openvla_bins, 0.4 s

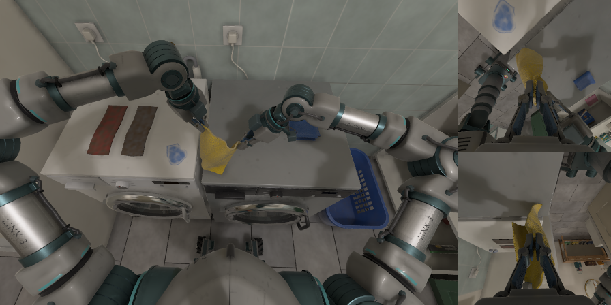R 41 -25 621, -55 42 73, 1 87 -49, 3. L -78 -78 561, 17 36 92, 67 -72 16, 4. Base. Head 2 61. Camera 1557, 0 -49 -87

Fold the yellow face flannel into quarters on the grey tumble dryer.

157 124 109 128 160 112 0 144 137 124 102 134 78 0 128 128 128 128 128
